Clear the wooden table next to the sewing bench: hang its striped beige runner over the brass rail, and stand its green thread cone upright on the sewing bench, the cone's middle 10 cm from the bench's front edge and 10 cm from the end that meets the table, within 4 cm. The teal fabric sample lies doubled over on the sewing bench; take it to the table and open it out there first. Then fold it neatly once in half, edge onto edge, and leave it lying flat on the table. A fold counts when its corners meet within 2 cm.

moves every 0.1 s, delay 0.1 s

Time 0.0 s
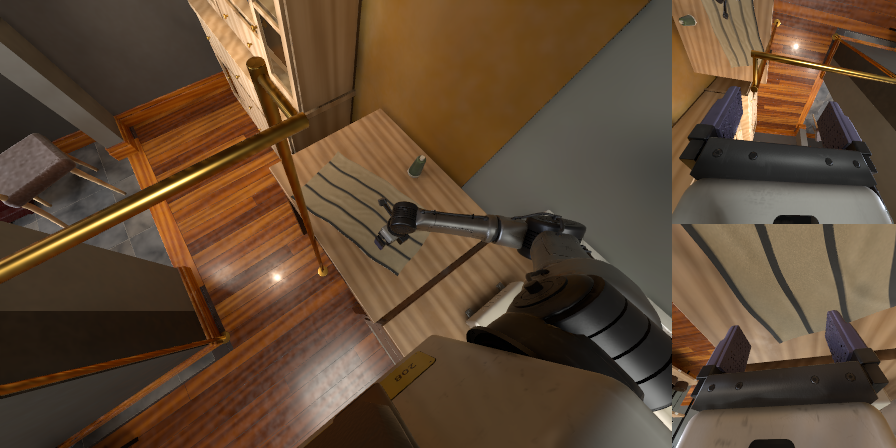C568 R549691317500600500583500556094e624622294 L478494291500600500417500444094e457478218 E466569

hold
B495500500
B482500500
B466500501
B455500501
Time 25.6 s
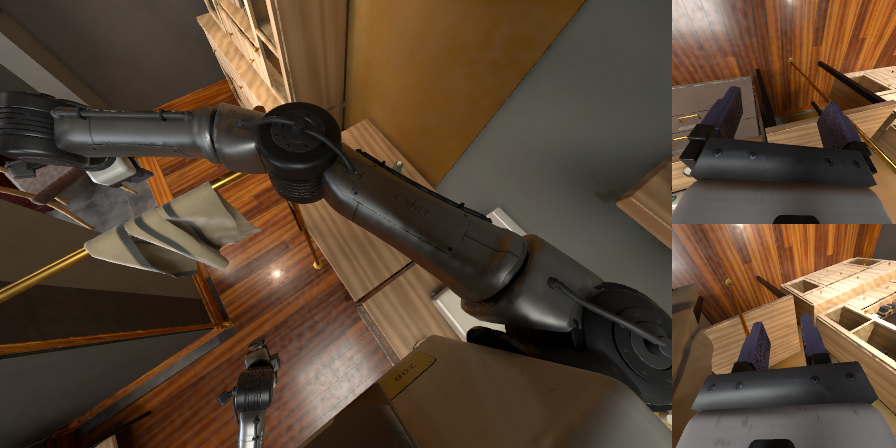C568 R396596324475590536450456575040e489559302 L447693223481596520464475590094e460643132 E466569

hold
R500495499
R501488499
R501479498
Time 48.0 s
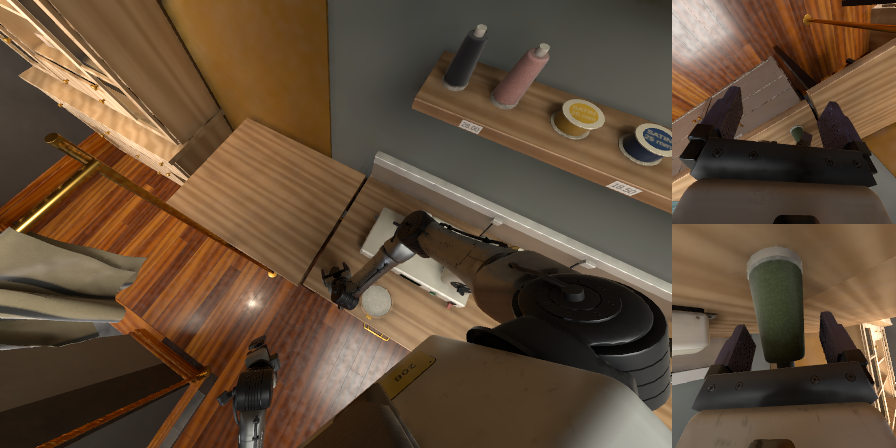C568 R499729294478576561406500466080e558640303 L447693223481596520464475590094e460643132 E466569

R505485488
R506480484
R507476481
R507475480
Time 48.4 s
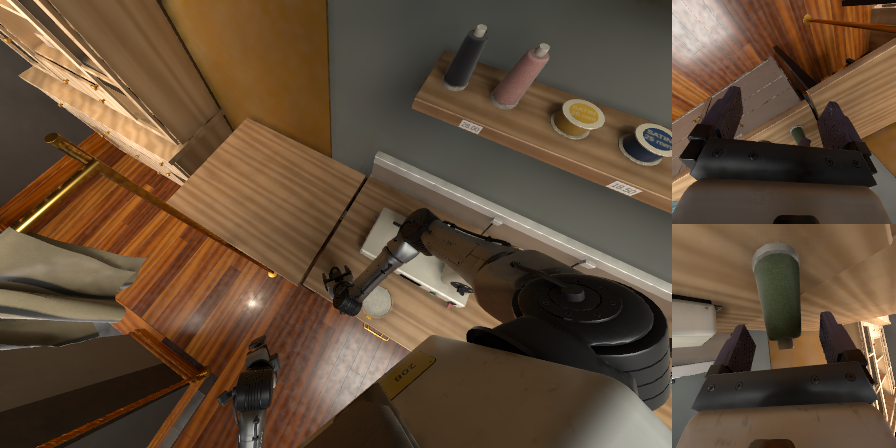C568 R500722289478576561406500466080e561639304 L447693223481596520464475590094e460643132 E466569

R507476480
R505483486
hold
hold
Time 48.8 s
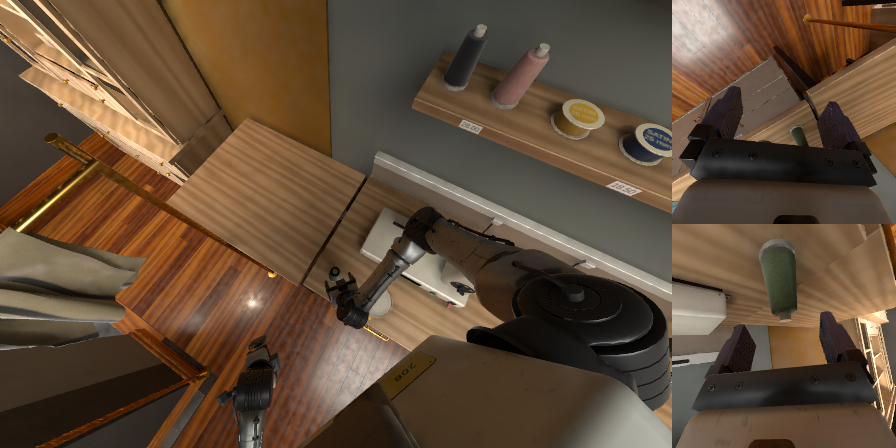C568 R503712281478577561406500466080e564639305 L447693223481596520464475590094e460643132 E466569

hold
hold
R500500498
R498499494499499499500
R494499487497498498500e500505492
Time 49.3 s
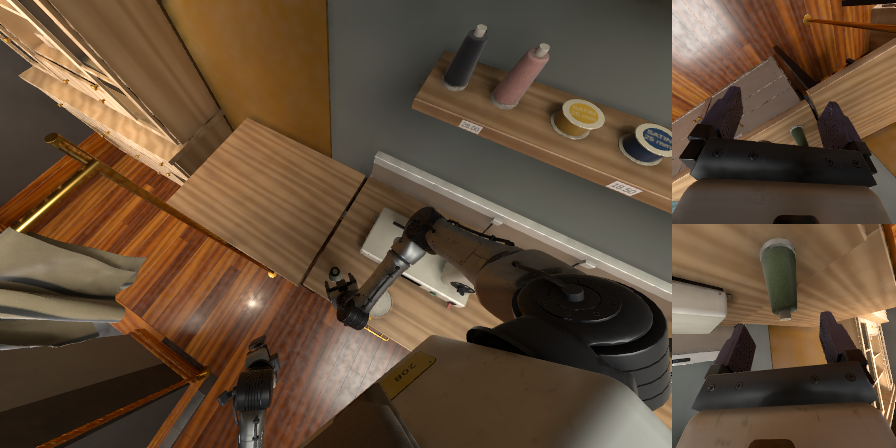C568 R503712280478576561406500466080e563639305 L447693223481596520464475590094e460643132 E466569

R491498480495498497500e503510485
R489497474493497496500e505514480
R487495470492497496500e507517475
R486494467491496496500e508518469
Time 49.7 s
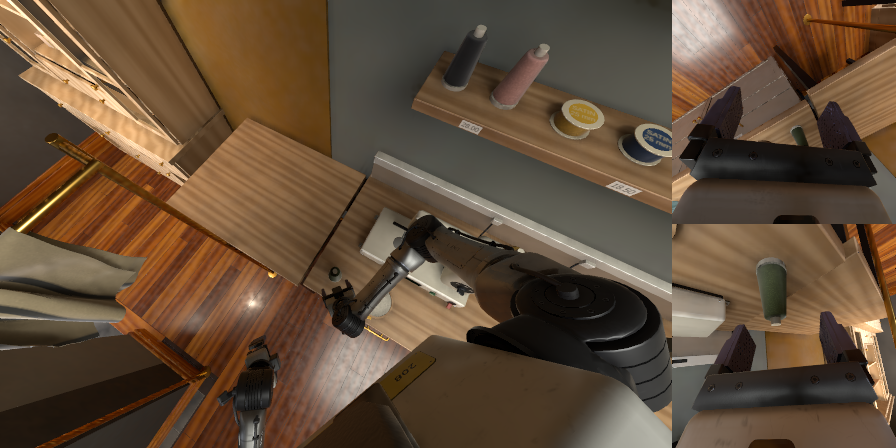C568 R500711272480581554407502463080e564643299 L447693223481596520464475590094e460643132 E466569

R487493467490495495500e510518465
R488491469489495495500e512517461
R490491472488495495500e514516458
R494492476488495494500e515514455
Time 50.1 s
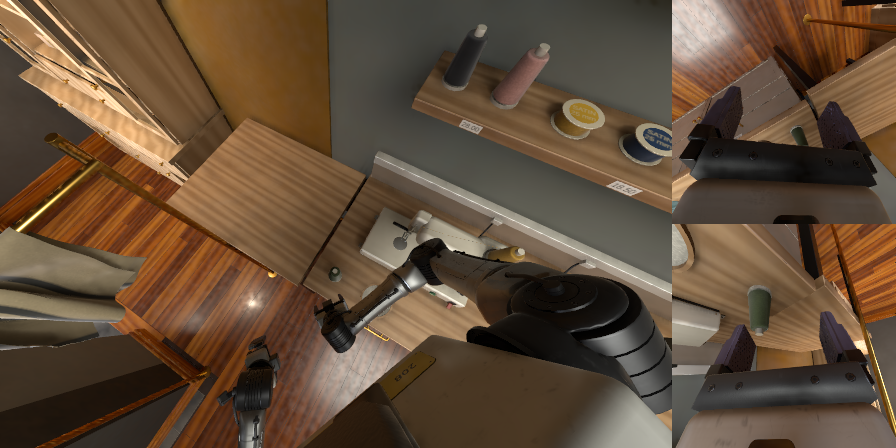C568 R494708258483590540410503457080e569651284 L447693223481596520464475590094e460643132 E466569

R498493481488495494500e516512454
R502495486489496495500e517509454
R507498490490496495500e517506455
R512500493490496495500e517503457
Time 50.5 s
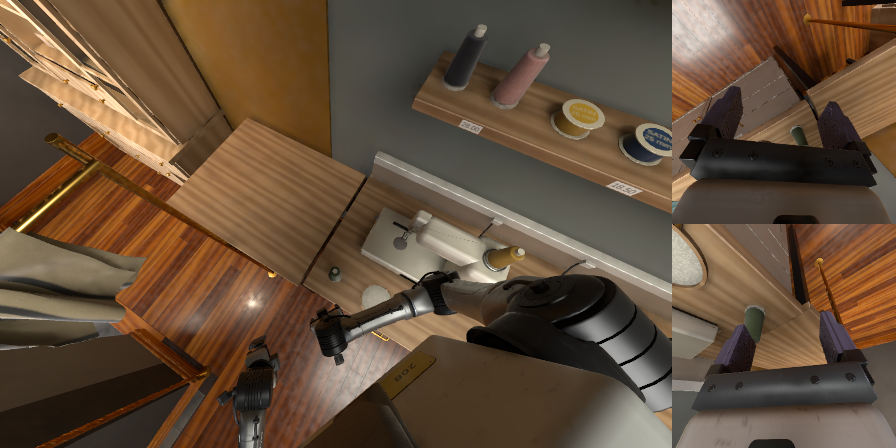C568 R493705250489597522413502450080e575656264 L447693223481596520464475590094e460643132 E466569

R515502495491497495500e516500460
R517504497492497496500e515498464
R517504498493498497500e513497469
R517504499494498497500e511497475
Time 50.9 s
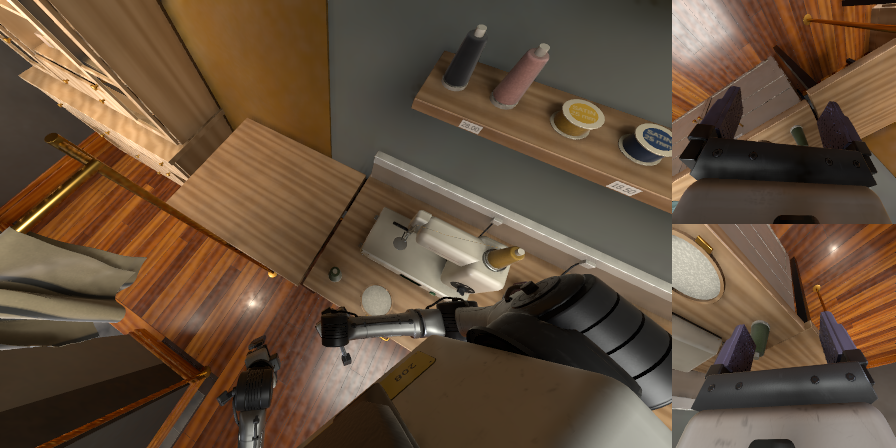C568 R499706247496600507416501445080e582656247 L447693223481596520464475590094e460643132 E466569

R514503499496498497500e508497481
R509502499498499498500e505497487
R505501499499500499500e502498493
R502501500
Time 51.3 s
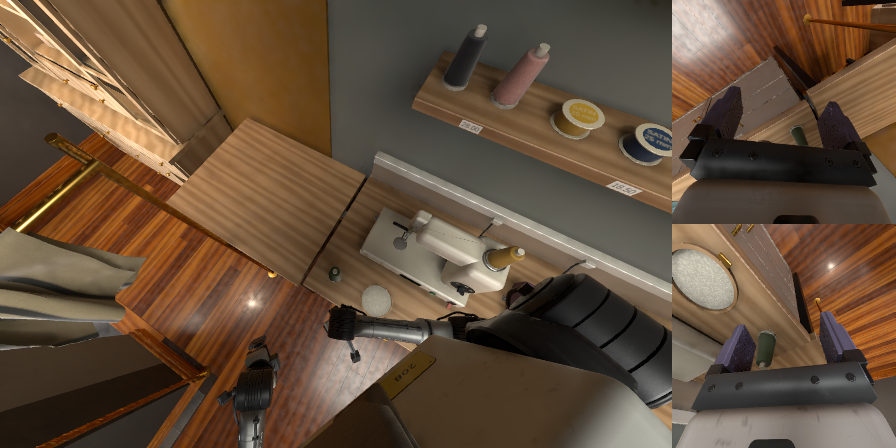C568 R505707247500600500418500443080e586655238 L447693223481596520464475590094e460643132 E466569

hold
hold
hold
B498499498
B494497493
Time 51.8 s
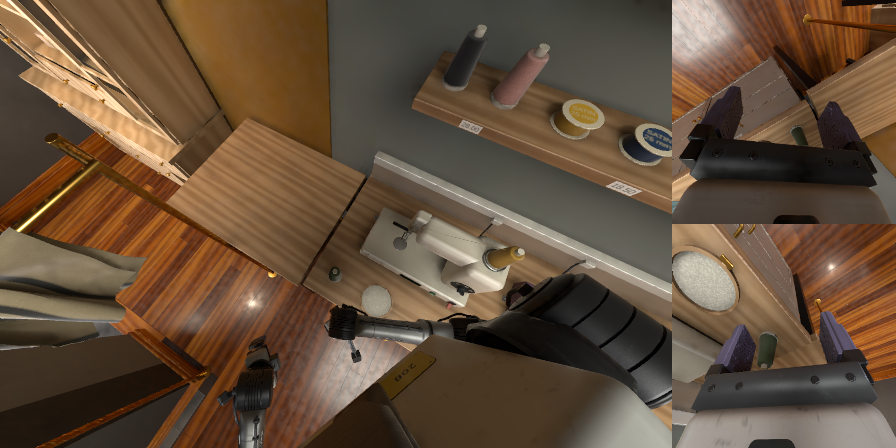C568 R505707247500600500417500444080e586655238 L447693223481596520464475590094e460643132 E466569

B489495487
B484492482
B479489477
B474487471
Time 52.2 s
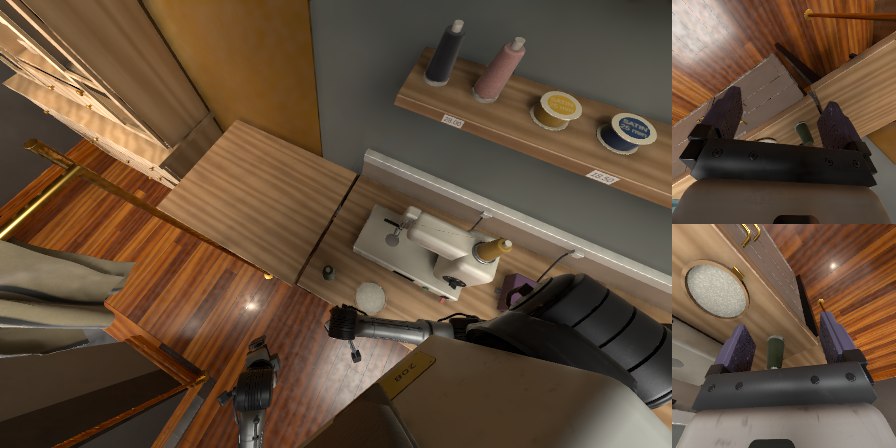C568 R505707247500600500417500444080e585655239 L447693223481596520464475590094e459643132 E466569

B470484466
B467480461
B462477457
B458473453
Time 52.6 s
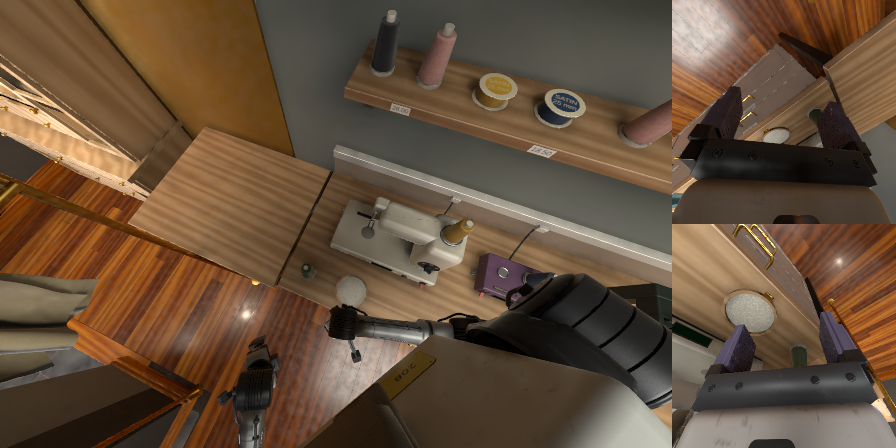C568 R505707247500600500417500444080e586655238 L447693223481596520464475590094e460643132 E466569

B456468449
B454464445
R500500500 B452461442
B452456440
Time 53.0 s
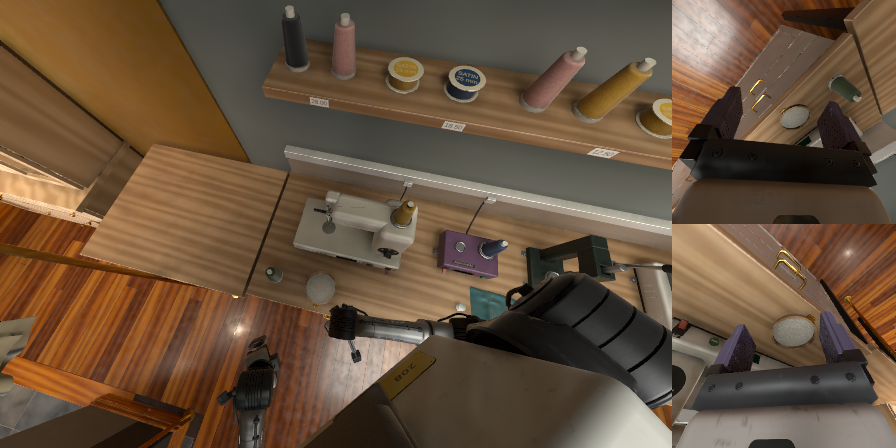C568 R505707247500600500417500444080e587655238 L447693223481596520464475590094e460643132 E466569

B452451439
B452448438
B453445436
B457442435
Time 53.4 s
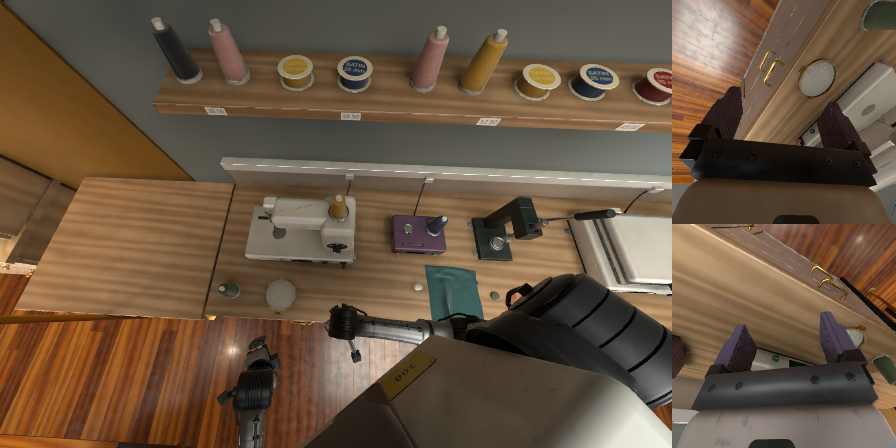C568 R505707247500600500417500444080e582655240 L447693223481596519464475590094e458643131 E466569

B460440435
B462439436
B466439438
B471439439
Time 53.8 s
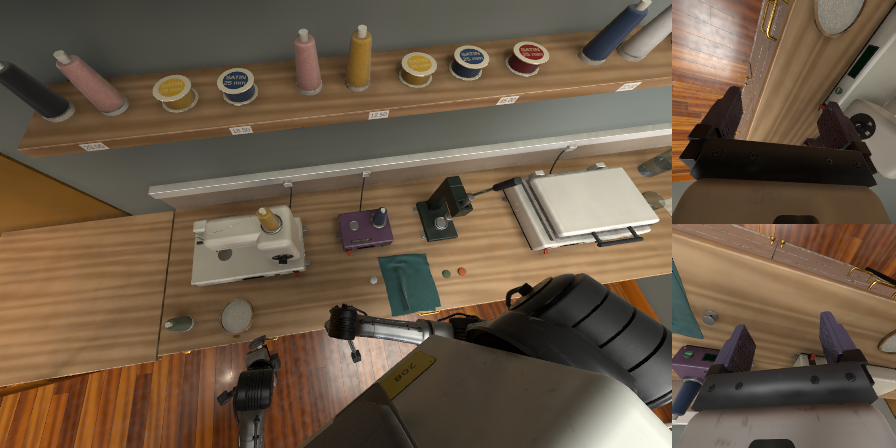C568 R506707247500600500417500444080e582655239 L447693223481596519464475590094e458643130 E466569

B475441442
B479443444
B483445447
B486449450
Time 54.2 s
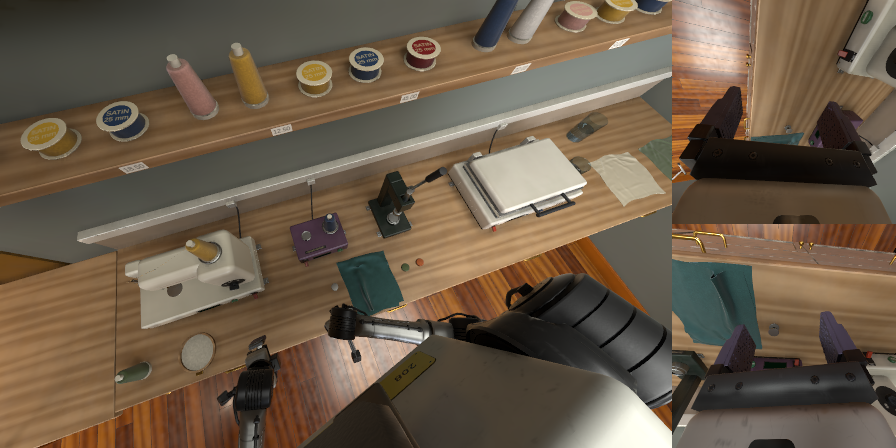C568 R506707247500600500417500444080e583655238 L447693223481596519464475590094e459643130 E466569

B489453454
B492458459
B494463463
B496468468
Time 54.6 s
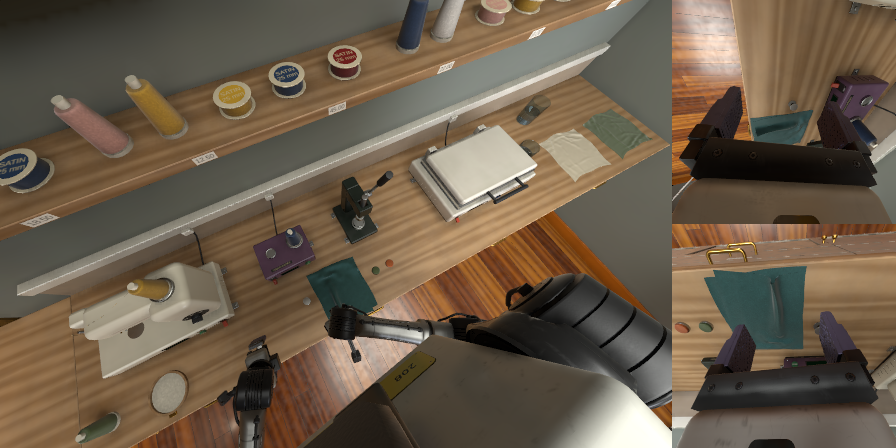C568 R506707247500600500417500444080e584655238 L447693223481596520464475590094e459643130 E466569

B497473473
B498479479
B500485484
B500490490
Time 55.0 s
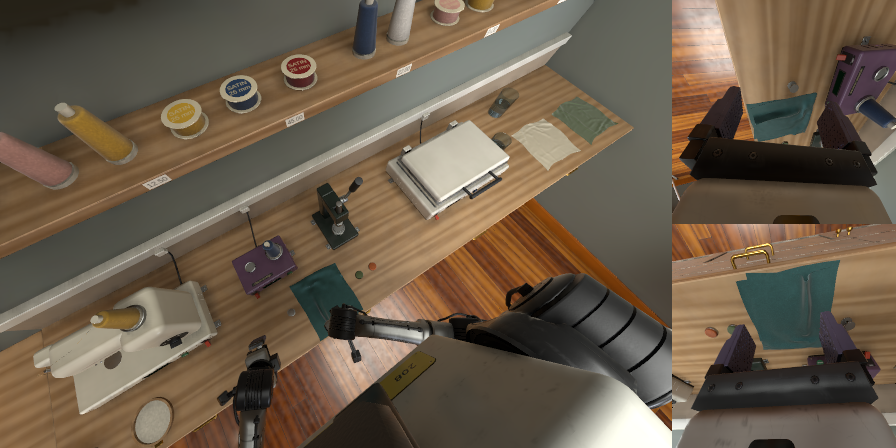C568 R506707247500600500417500444080e586655238 L447693223481596519464475590094e460643132 E466569

B499495495
hold
hold
hold
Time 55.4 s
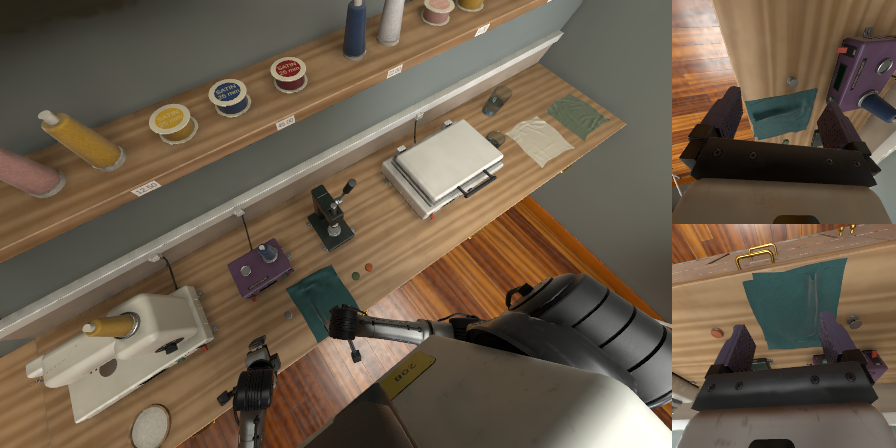C568 R505707247500600500417500444080e587655238 L447693223481596520464475590094e460643132 E466569

hold
hold
R497506499500500500495
R493514497500500500483
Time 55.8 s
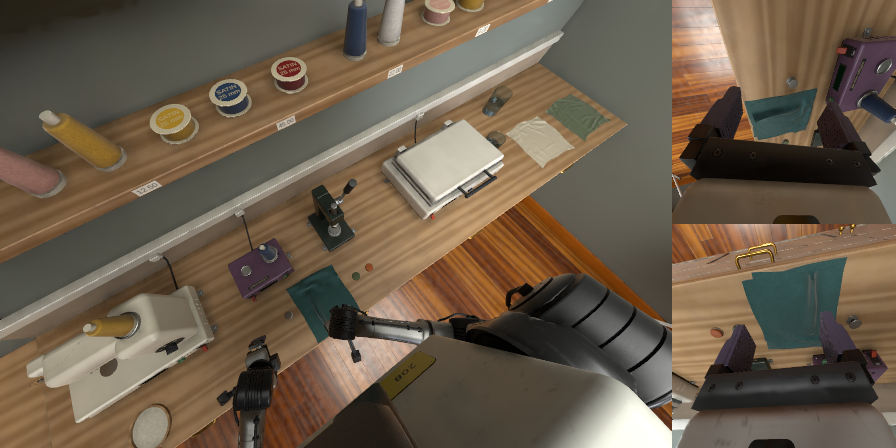C568 R505708247500600500417500444080e586655238 L447693223481596520464475590094e460643132 E466569

R487524495500501500500
R483533493500501500471
R480537492500501500500
R481538492500501500482e474502496
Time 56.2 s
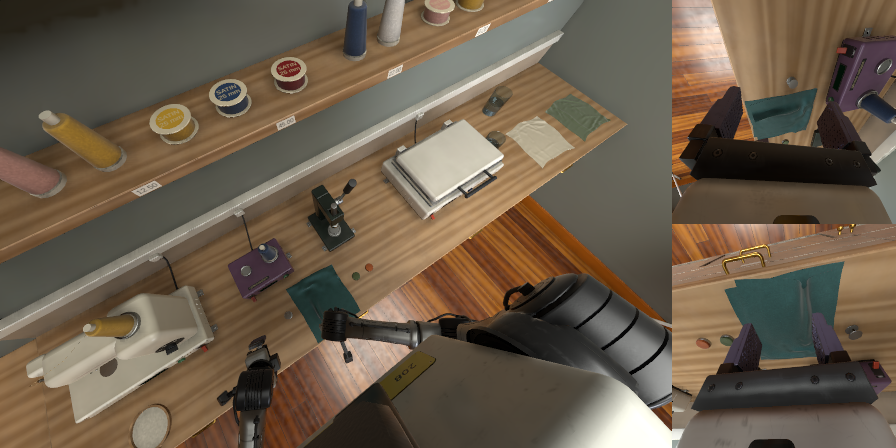C568 R499720244501600500417500444059e580656238 L447693223481596520464475590094e460643132 E466569

R485536494500501501500e476502496
R490534495500501501500
R495530498
R498525499
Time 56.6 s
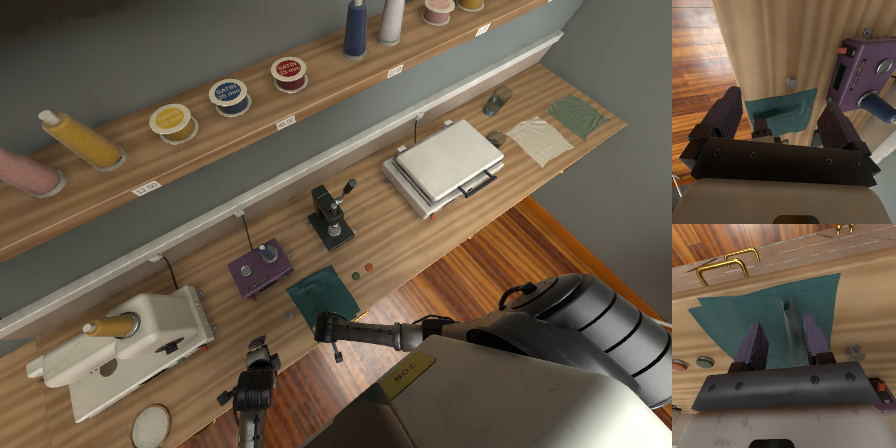C568 R494736242500600500416500446045e569657237 L447693223481596520464475590094e460643132 E466569

R500519500
R500512500
R500505500
hold
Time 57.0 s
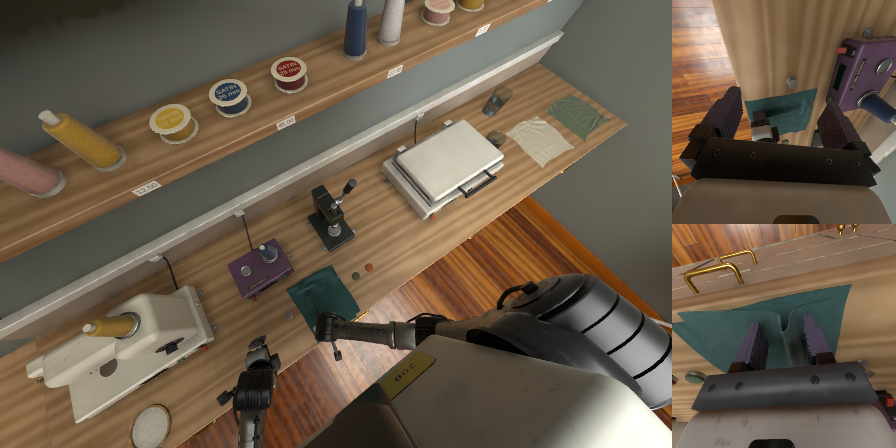C568 R493743242500600500416500446045e565657238 L447693223481596520464475590094e460643132 E466569

hold
R500500500500500500460
R500501500500500500460
R500500500500500500460
hold
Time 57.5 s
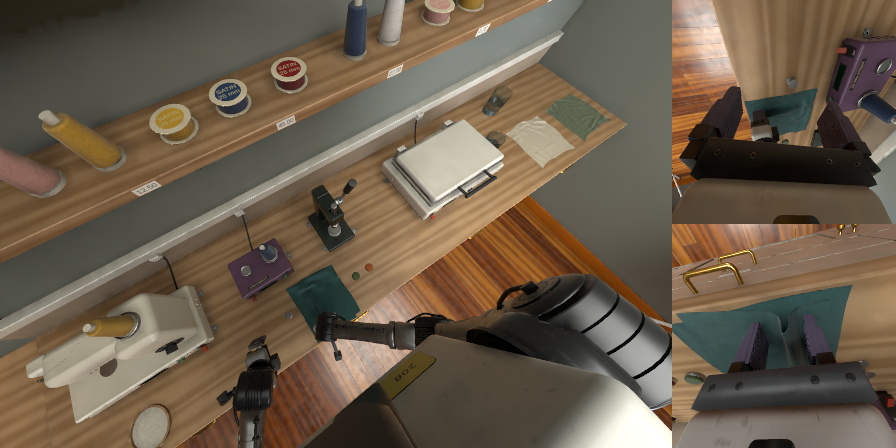C568 R493743242500600500416500446045e565657238 L447693223481596520464475590094e460643132 E466569

R500500500
R500500500500500500462
R500500500
hold
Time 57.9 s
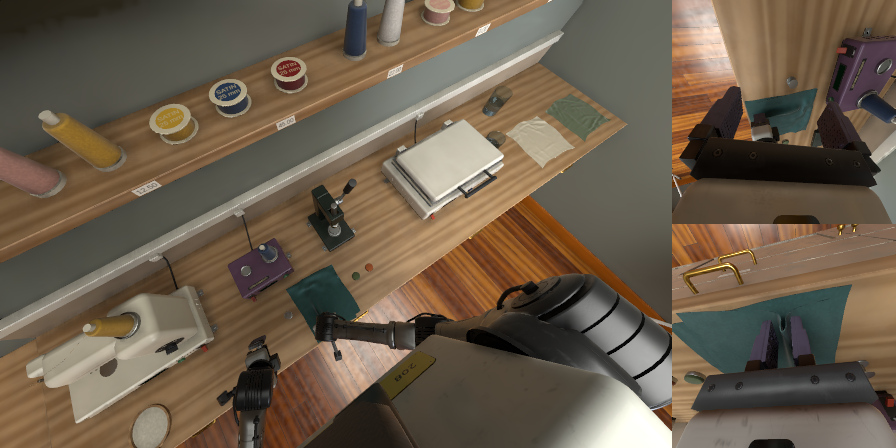C568 R493743242500600500416500446015e565657238 L447693223481596520464475590094e460643132 E466569

hold
hold
hold
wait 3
R499496501
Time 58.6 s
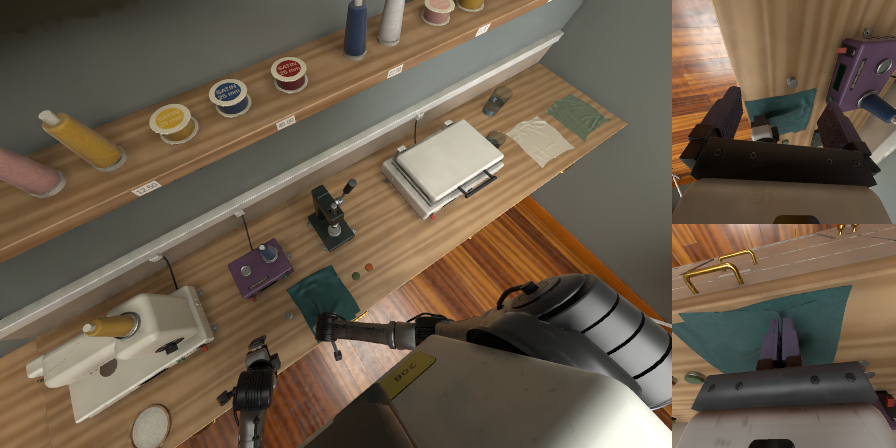C568 R493743242500600500416500446002e565657238 L447693223481596520464475590094e460643132 E466569

R499490503
R498481506
R497474509
R495470513e506500502
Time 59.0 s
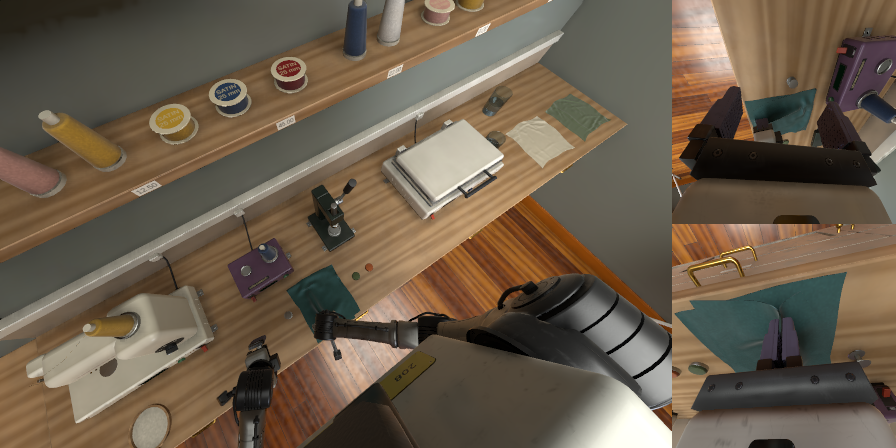C568 R493737244500600500416500446002e567657239 L447693223481596520464475590094e460643132 E466569

R494470519e503500505
R492474526e498501511
R490480533
R487487537
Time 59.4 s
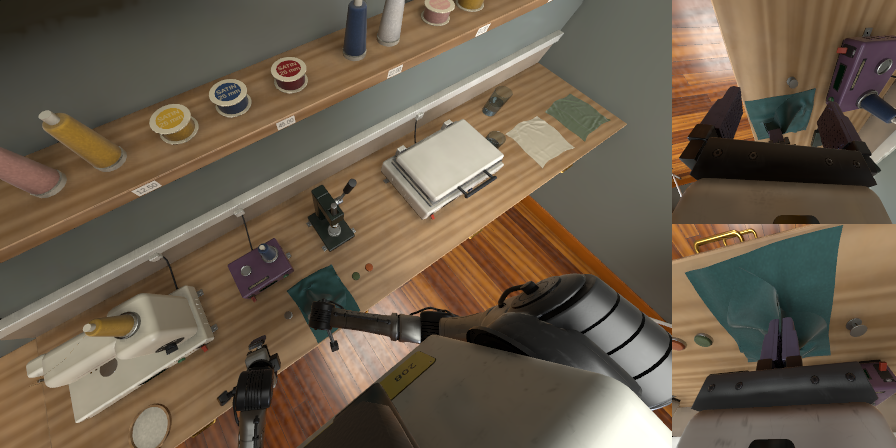C568 R490726251500600500416500446002e568658242 L447693223481596520464475590094e460643132 E466569

R485494538
R483501538
R481507536
R482515531e473497517
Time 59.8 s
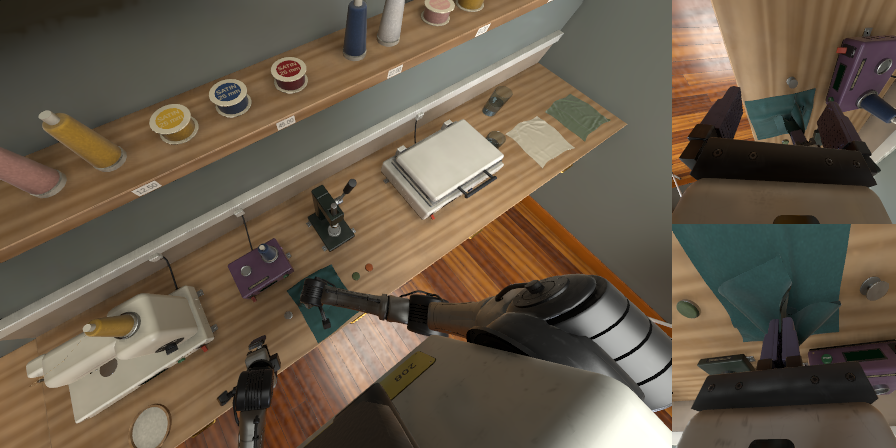C568 R484723268500600500416500446002e562658252 L447693223481596520464475590094e460643132 E466569

R483520526
R488523518
R492522512
R497517506
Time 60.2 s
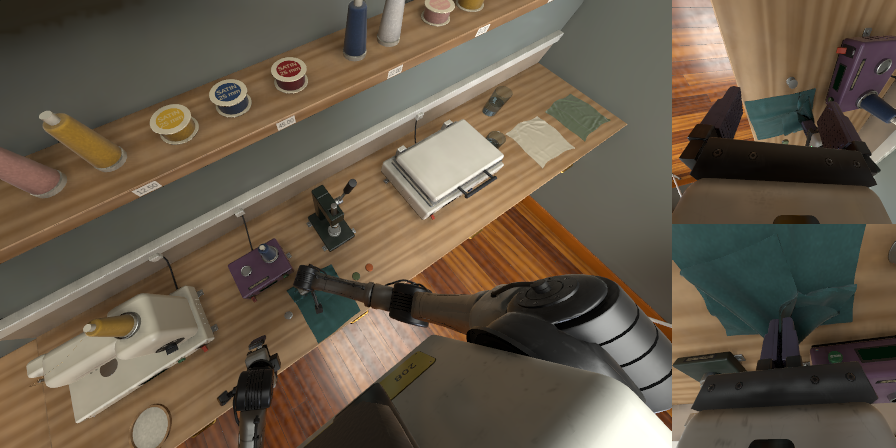C568 R476732280500600500416500446002e550656259 L447693223481596520464475590094e460643132 E466569

R498511502
R499505501
R500502500500500500527
hold
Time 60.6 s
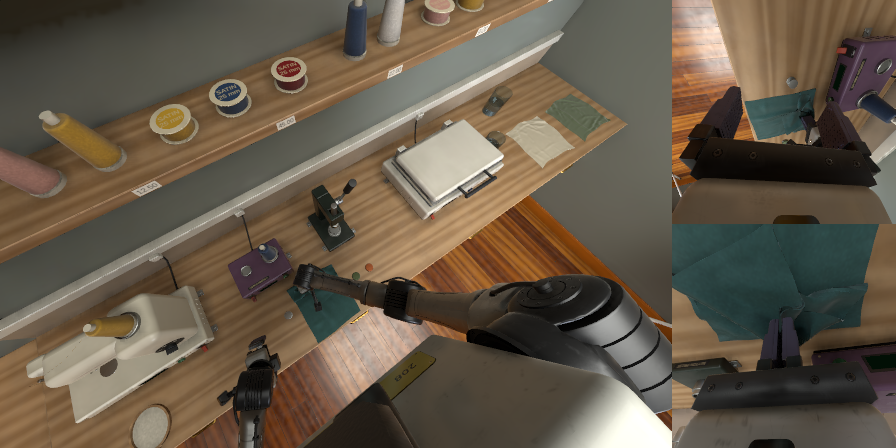C568 R476737281500600500416500446002e547655261 L447693223481596520464475590094e460643132 E466569

hold
hold
hold
hold
hold
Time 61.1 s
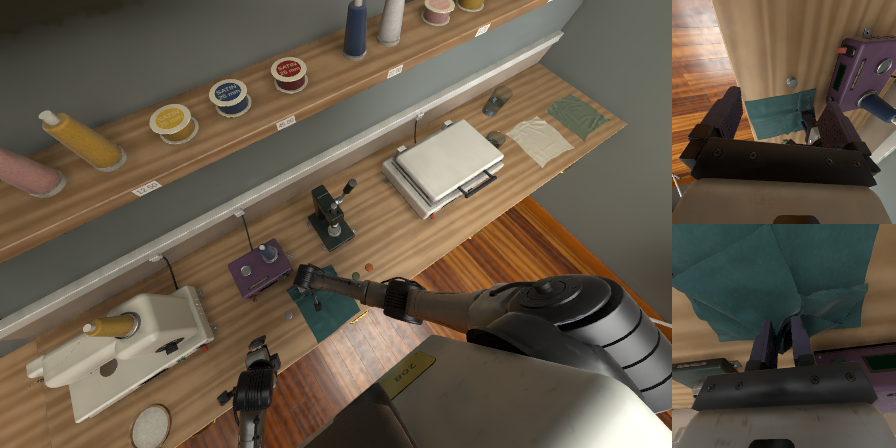C568 R476737281500600500416500446024e547655261 L447693223481596520464475590094e460643132 E466569

hold
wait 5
R501494499
R502487498
R505480496500503500500 L502502501
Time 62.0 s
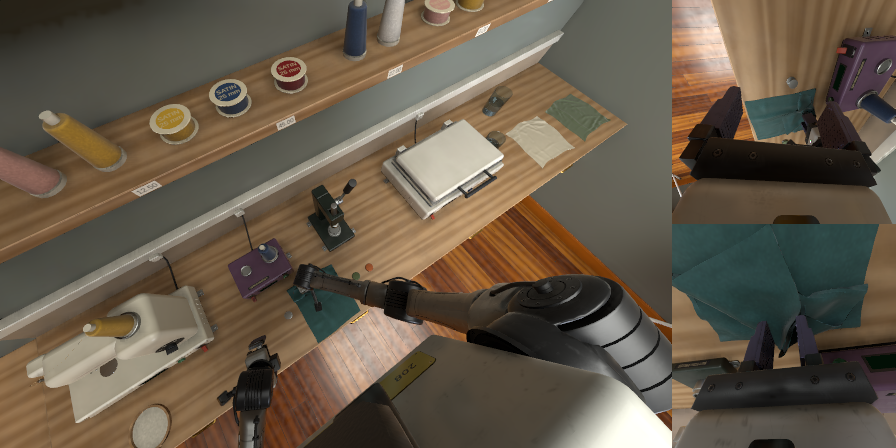C568 R476736281500600500416500446029e547655260 L447693223481596520464475590094e460643132 E466569

R507476493500506500500 L505505502499499499492
R514480491500512500500 L510510503498498498500
R519487490500518500500 L515515505498498498482
R524495488500524499500e520503472 L520520506498497497500
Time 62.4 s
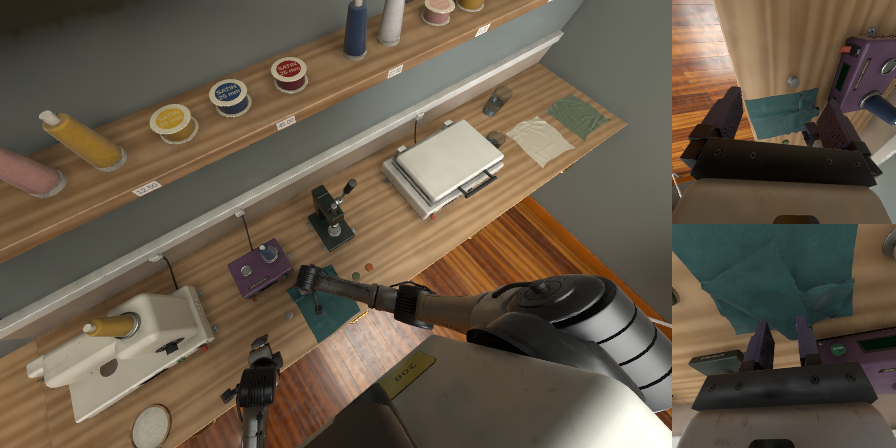C568 R479726278499600500411500454029e555657257 L449695223482597518463477590089e462644134 E466569

R526501487500528499500 L521522507497496496487
R527503487500530500500 L522523508496496496500
R528503488500530500500 L523524509496497496491
R528504488500529500500 L523524508497497496500
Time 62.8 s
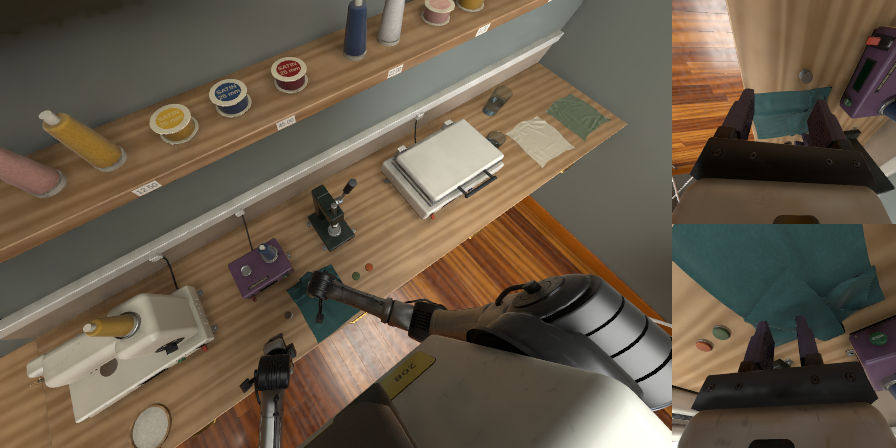C568 R490726273500600500400500493029e564658244 L458705227487598513457483589067e469648140 E466569

R527504486500529500500e514495466 L523523507497496496490
R527504487500529500500e512494465 L523523508497496496500
R527503487500529500500 L523523508497496496490
R527503488501529499500 L523523508497496496500
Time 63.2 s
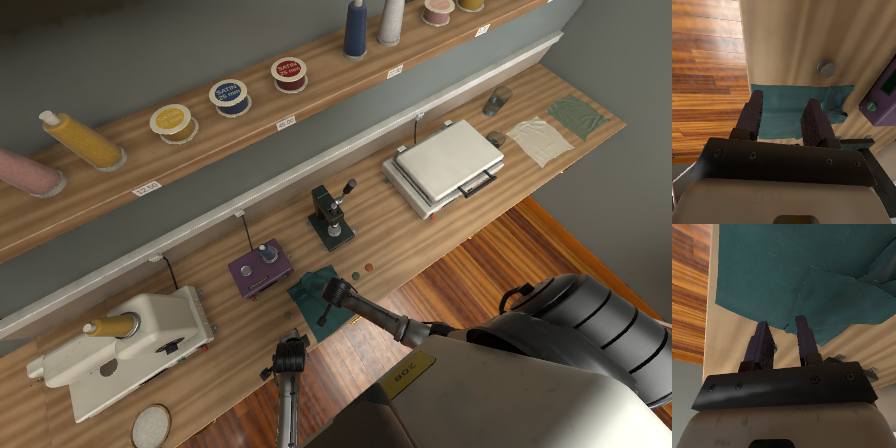C568 R501727268500600500405500531029e571656230 L467714230491599508452489587049e476651147 E466569

R527503488500529499500 L522523507496497496493
R525503489500526500500 L520521507497497496500
R521503490500522500500 L518517507498497497497
R515503492500516500500 L513512504498498498500
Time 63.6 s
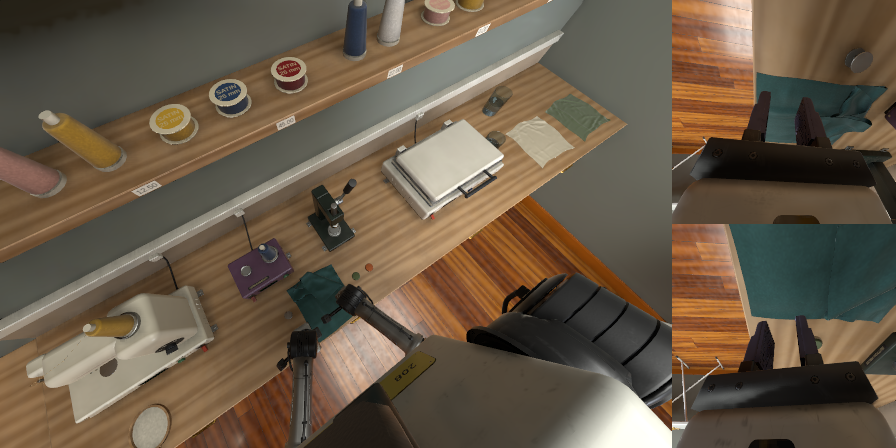C568 R514728262500600500431500572029e575652217 L478725234498600502446497584033e481653155 E466569

R509501496500510500500e498495486 L508508503499499499500
R504500498501505500500e497497492
L501501500
hold
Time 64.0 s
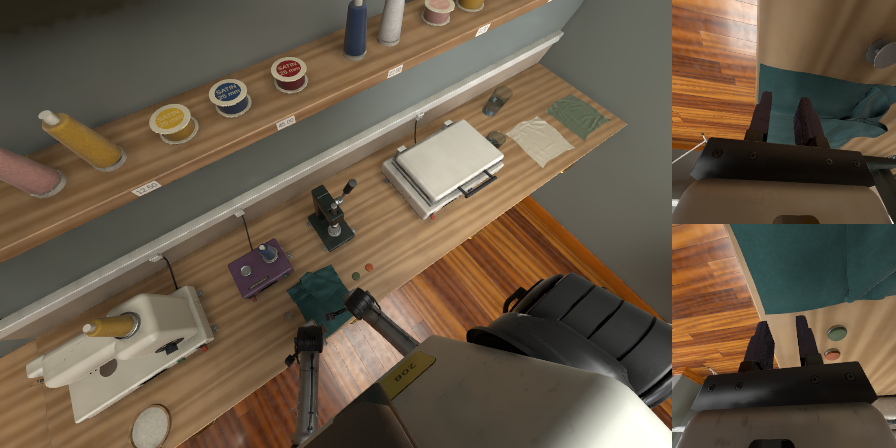C568 R519729260500600500444500583029e576649211 L482729235500600500445500583030e483654158 E466569

hold
R499504500 L500504500
R499510500 L500510500e503501504
R499517501499500500500 L500517500500499499500
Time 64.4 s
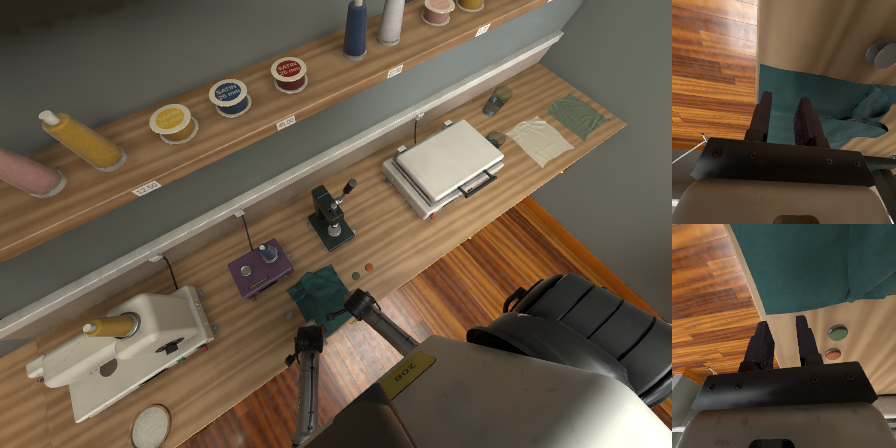C568 R519730260500600501444500583029e576650211 L482730235500600500445500583030e483654159 E466569

R499523501 L500522500
R498525500500499500500 L499525500
R497524500500499500500 L499524500500499500500
R498519500 L500519500
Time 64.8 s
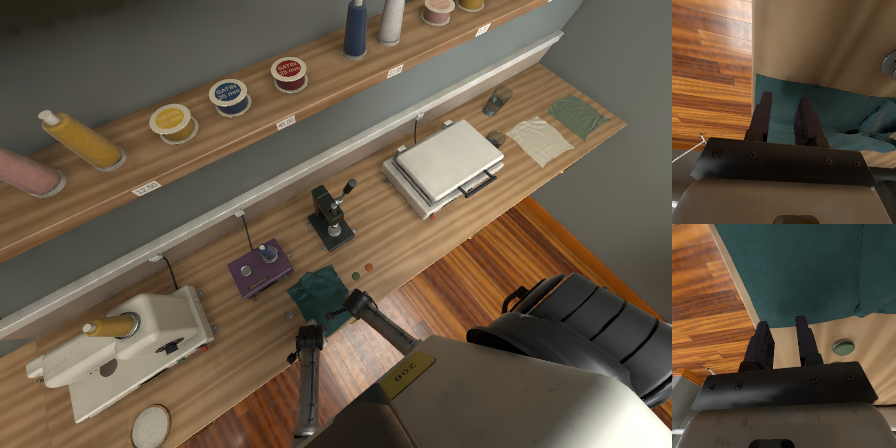C568 R518737260500600500444500583029e573652216 L482737235501600500444500583030e483655163 E466569

R499512500 L500512501
R500505499
hold
L500500500
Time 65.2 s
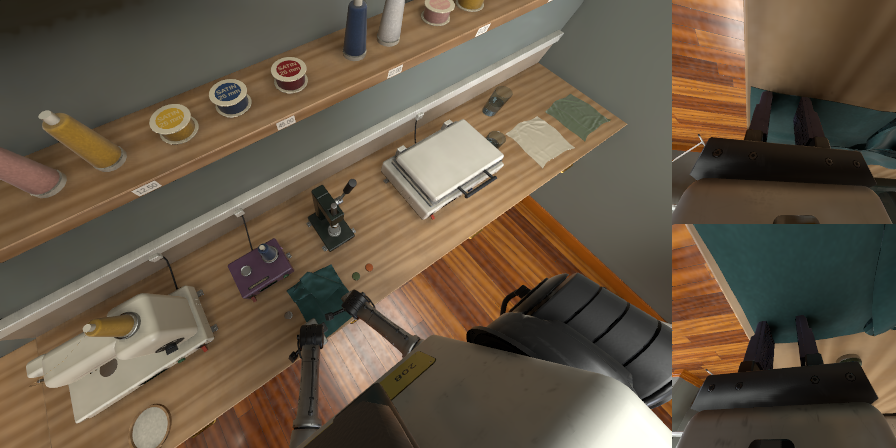C568 R518745260500600500444500583029e571653219 L482745235501600500443500582030e483655166 E466569

hold
R500501500
L500501500
R500502501 L500502500
R500503500 L500503500
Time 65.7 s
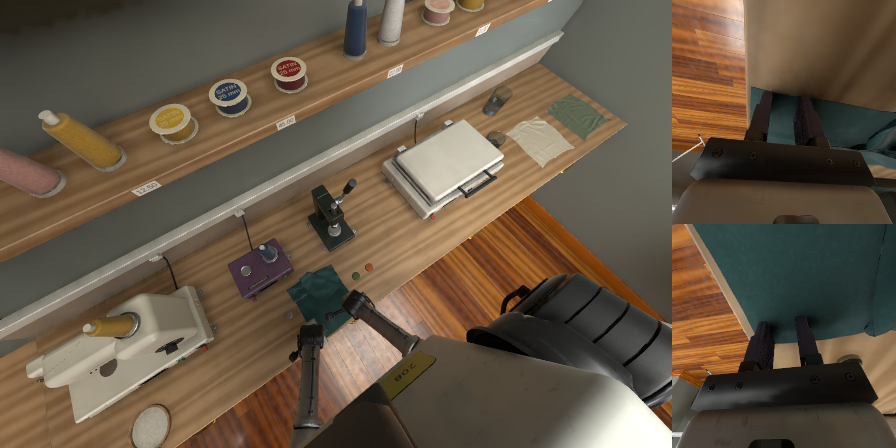C568 R517745260500600500444500583029e571653219 L482745235501600500443500582030e483655166 E466569

R500503500500500500490 L500503500500500500490
R500504500500500500490 L500503500500500500490
R500503500500500500490 L500503500500500500490
hold
